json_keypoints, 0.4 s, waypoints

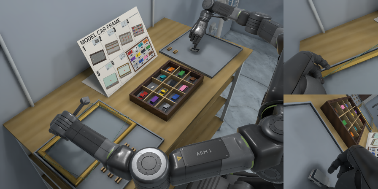R 506 -500 49, 18 2 -98, -10 100 0, 15, tips 15 26 125, 15 68 125, 6 44 74, -10 41 66, -21 39 59. L 670 352 96, -2 -31 -95, -100 5 0, 55, tips 15 1 124, 15 -94 125, 6 -44 74, -10 -40 66, -22 -39 60. Base. Camera 129 701 868, 38 -60 -71, -85 -52 -1
{"right": {"points": [484.1, -502.4, 167.5, 507.2, -517.5, 49.4, 503.8, -482.8, 49.4], "thumb": [15.3, 25.9, 124.7], "index": [15.3, 67.9, 125.4], "middle": [5.8, 43.5, 74.0], "ring": [-9.8, 40.5, 66.0], "little": [-21.2, 39.2, 59.2]}, "left": {"points": [672.7, 389.1, 209.9, 633.0, 353.9, 95.9, 707.9, 349.8, 95.8], "thumb": [15.2, 0.8, 124.5], "index": [15.2, -94.5, 125.4], "middle": [6.1, -43.7, 74.1], "ring": [-9.9, -40.2, 66.1], "little": [-21.7, -39.1, 59.8]}, "base": [0.0, 0.0, 0.000]}

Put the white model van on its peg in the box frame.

{"right": {"points": [485.0, -502.0, 152.0, 507.7, -517.0, 33.8, 504.3, -482.8, 33.8], "index": [15.6, 68.1, 125.9], "middle": [5.7, 43.6, 74.2], "little": [-20.6, 38.5, 58.5]}, "left": {"points": [672.7, 389.3, 209.8, 633.1, 354.0, 95.9, 707.7, 349.9, 95.7], "thumb": [15.2, 1.0, 124.6], "index": [15.2, -94.6, 125.7], "middle": [6.1, -43.3, 73.3], "ring": [-9.9, -40.2, 66.2], "little": [-21.5, -39.1, 59.8]}, "base": [0.0, 0.1, 0.000]}
